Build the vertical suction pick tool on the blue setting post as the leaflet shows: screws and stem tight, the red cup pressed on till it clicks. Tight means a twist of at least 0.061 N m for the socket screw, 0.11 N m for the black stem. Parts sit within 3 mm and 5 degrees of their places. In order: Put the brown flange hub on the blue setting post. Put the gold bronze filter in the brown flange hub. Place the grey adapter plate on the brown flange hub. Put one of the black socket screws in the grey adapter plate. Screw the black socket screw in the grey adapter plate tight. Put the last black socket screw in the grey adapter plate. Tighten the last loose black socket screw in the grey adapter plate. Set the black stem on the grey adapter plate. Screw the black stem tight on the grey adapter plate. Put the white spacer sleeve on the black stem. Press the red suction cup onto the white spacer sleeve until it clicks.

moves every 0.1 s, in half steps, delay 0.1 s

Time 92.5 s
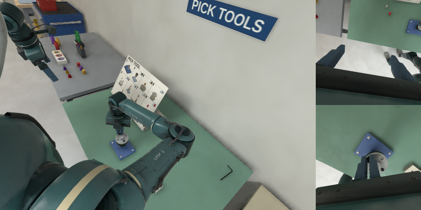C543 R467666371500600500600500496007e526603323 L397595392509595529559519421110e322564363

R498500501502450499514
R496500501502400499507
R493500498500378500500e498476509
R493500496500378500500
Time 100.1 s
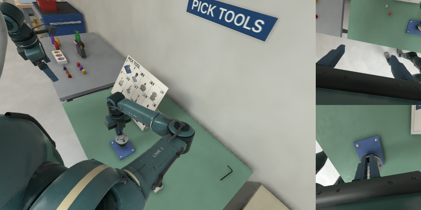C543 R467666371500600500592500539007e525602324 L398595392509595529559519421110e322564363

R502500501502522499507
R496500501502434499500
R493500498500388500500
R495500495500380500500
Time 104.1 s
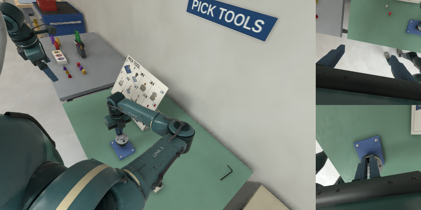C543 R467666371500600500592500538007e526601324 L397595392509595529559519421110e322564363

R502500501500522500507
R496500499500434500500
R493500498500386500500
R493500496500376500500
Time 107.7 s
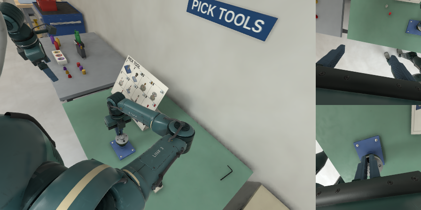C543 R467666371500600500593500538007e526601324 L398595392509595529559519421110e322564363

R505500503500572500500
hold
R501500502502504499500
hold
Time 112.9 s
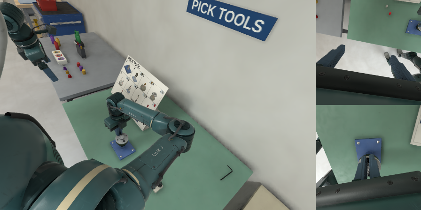C543 R466666370500600500581500558007e525600325 L398595392509595529559519421110e322564363

R507500504500614500500
R505500503500574500500
hold
hold
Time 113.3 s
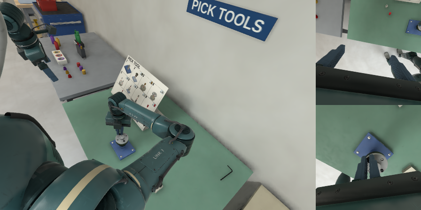C543 R467666371500600500600500496007e526602324 L398595392509595529559519421110e322564363

hold
R498500501502450499514
R496500501502400499507
R493500498500378500500
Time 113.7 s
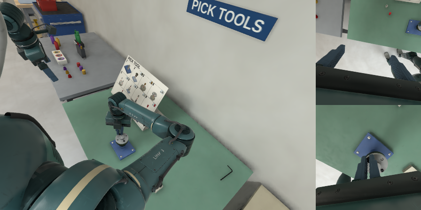C543 R467666371500600500600500509010e526602324 L398595392509595529559519421110e322564363

R493500496500378500500
R495500495500378500500
R497500495500394500486
R499500498500478500500
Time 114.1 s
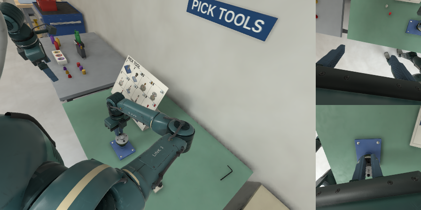C543 R466666370501600500547499588010e525598325 L398595392509595529559519421110e322564363

R503500505500568500500e500500500
R506500507500612500500
R505500505500620500500
R507500504500622500500
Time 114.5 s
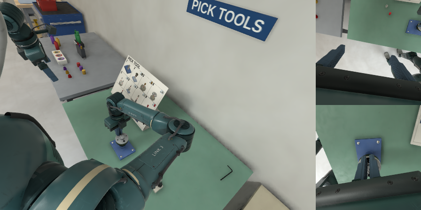C543 R466666371500600500582500558007e525600325 L397595392509595529559519421110e322564363

R507500502500604500514
R502500501500524500507
R498500501500432500500
R493500498500386500500
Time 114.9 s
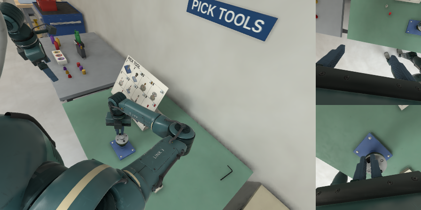C543 R467666371500600500598500520014e526601324 L398595392509595529559519421110e322564363

R493500496502378499500
R494500493500378500500
R497500495500396500486
R498500501501480502500
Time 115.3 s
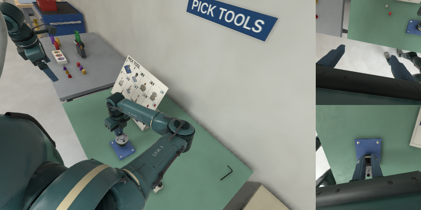C543 R466666370501600500547500588010e525598325 L398595392509595529559519421110e322564363

R503500505500568500500
R504500507500612500500
R506500507500622500500
R507500504500622500500
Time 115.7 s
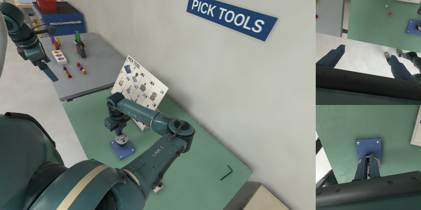C543 R466666370500600500581500558007e525601324 L398595392509595529559519421110e322564363

R507500504500606500514
R502500501500524500507
R496500499500434500500
R493500498502386499500e498478509
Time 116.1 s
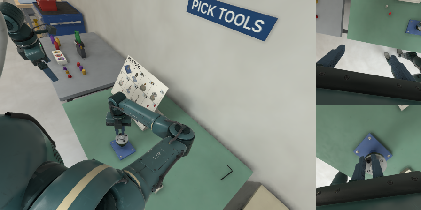C543 R467666371500600500599500512014e526602324 L398595392509595529559519421110e322564363

R493500496502378499500
R495500495500378500500
R497500495498392501486
R499500498500478500500
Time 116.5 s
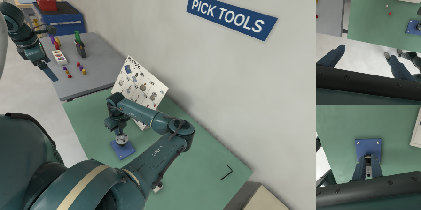C543 R466666370500600500547500588010e525598325 L398595392509595529559519421110e322565363

R503500503500568500500
R506500507500614500500
R506500507500622500500
R507500504500620500500
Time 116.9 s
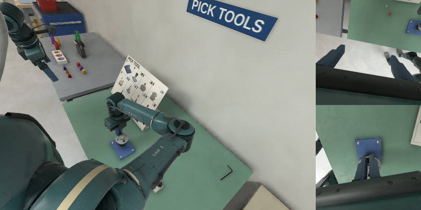C543 R466666371500600500582500557007e525600325 L398595392509595529559519421110e322565363

R507500502500604500515
R502500501500524500507
R498500499500434500500
R493500498502388499500
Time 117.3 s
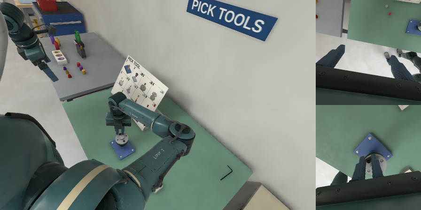C543 R467666371500600500598500520014e526601324 L398595392509595529559519421110e322565363

R493500496502376499500
R495500495500376500500
R497500495500396500486
R498500499500478500500
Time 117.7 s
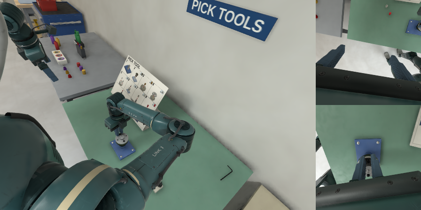C543 R466666370500600501555499583014e525599325 L398595392509595529559519421110e322565363

R503500505500568500500
R506500507500612500500e499506498
R505500505500620500500
R507500504500624500500
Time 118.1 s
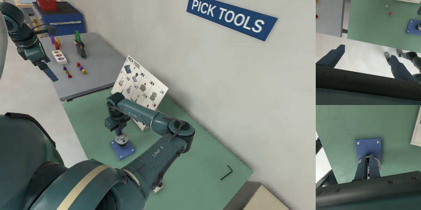C543 R466666370500600500574500567007e525599325 L398595392509595529559519421110e322564363

R507500502500612500500
R505500503500572500500
R502500501500528500500
hold
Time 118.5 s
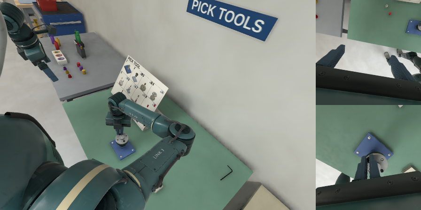C543 R467666371500600500600500496007e526602324 L397595392509595529559519421110e322564363

hold
R498500501500450500514
R496500501500400500507
R493500498500378500500
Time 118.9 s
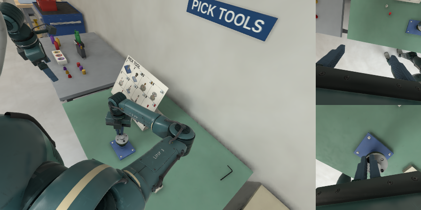C543 R467666371500600500598500519016e525601324 L398595392509595529559519421110e322564363

R493500496502376499500
R494500493501378502500
R497500495500394500486
R500500500500478500500
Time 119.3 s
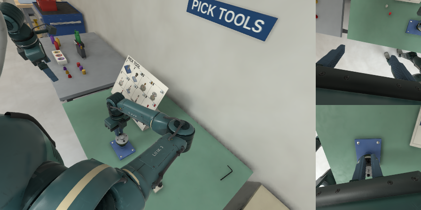C543 R466666370500600500555500583014e525599325 L397595392509595529559519421110e322564363

R503500505500566500500
R504500507500614500500
R506500507500624500500
R507500504500624500500
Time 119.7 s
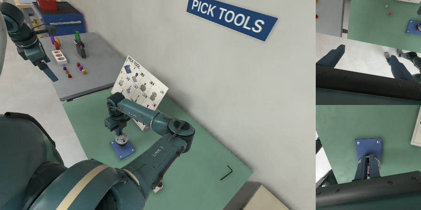C543 R466666370500600500581500559007e525601324 L398595392509595529559519421110e322564363

R507500502500608500515
R502500501502524499507e501494502
R496500501502432499500
R493498498500388500500
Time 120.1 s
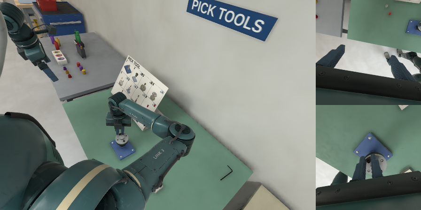C543 R467666371500600501598500520014e526600324 L398595392509595529559519421110e322564363

R493500496500378500500
R494500493500378500500
R497500495500392500486
R500500500500478500500
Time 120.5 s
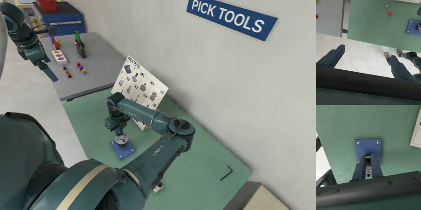C543 R466666370500600500555500583014e525598325 L398595392509595529559519421110e322564363

R503500505500566500500
R506500507500614500500
R506500507500624500500
R500500500500500500500
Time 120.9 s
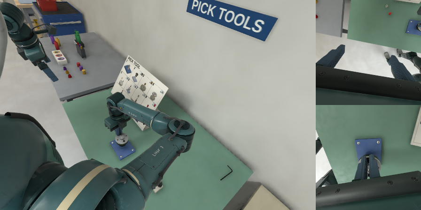C543 R466666370500600500574500567007e525599325 L398595392509595529559519421110e322564363

hold
hold
hold
hold
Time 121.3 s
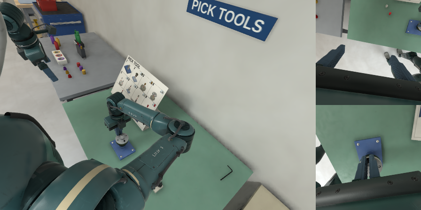C543 R466666370500600500574500567006e525599325 L397595392509595529559519421110e322564363

R502502501500506500500
R505502503499542498500
R507504502499582498500
R507504502499602498500
R507504502500590500514
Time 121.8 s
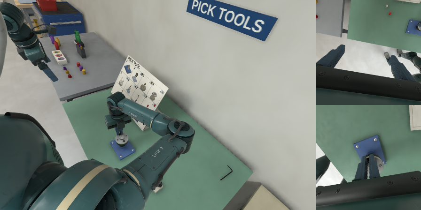C543 R467666371500600500594500534006e525601324 L397595392509595529559519421110e322564363

R502504499500514500507
R498504499500430500500
R493500498502388499500
R493500496502378499500
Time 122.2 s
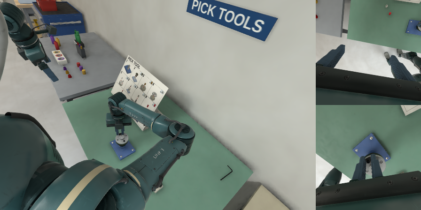C543 R467666371500600500591500541014e525600324 L398595392509595529559519421110e322564363

R495500495500378500500
R497500495500392500486
R498500499500476500500
R503500505500568500500
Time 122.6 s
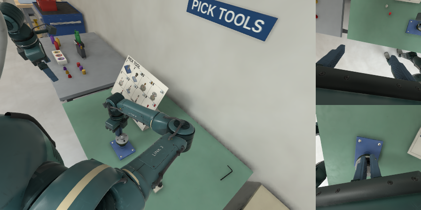C543 R466666370501600501536499593008e525599325 L397595392509595529559519421110e322564363

R504500507500614500500
R506500507500622500500
R507500504500622500500e503508495
R509500502500616500500
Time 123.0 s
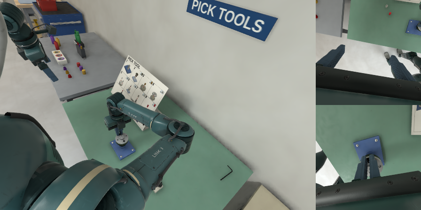C543 R467666371500600500592500539007e525601324 L397595392509595529559519421110e322564363

R506500500500574500500
hold
R502500501
hold
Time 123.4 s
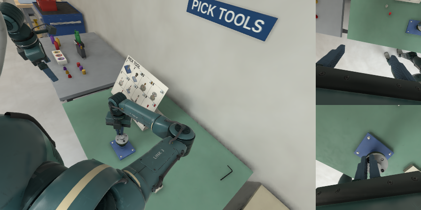C543 R467666371500600500600500497007e526602324 L397595392509595529559519421110e322564363

R502500501499500498515
R502500501499500498508
hold
hold
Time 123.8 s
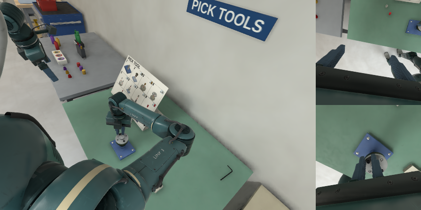C543 R468666371500600500600500496015e526602324 L398595392509595529559519421110e322564363

R498496499
R500478500
R503458497500494500515
R524446475500472500500
R547446450500444500500
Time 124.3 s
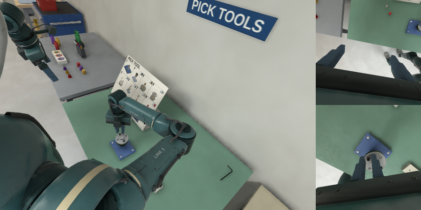C543 R468660370500600500600500500025e529598323 L397595392509595529559519421110e322564363

R569458432501420502500
R580474421500406500500
R586488413500398500500
R586500413498396501500
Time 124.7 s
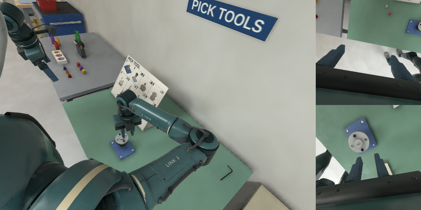C543 R483652356500600501582499557030e544593306 L398595392509595529559519421110e322564363

R588512410498396501500
R585522413500398500500e545486380
R585534415500398500500e535488375
R580540419499402498500e522492380
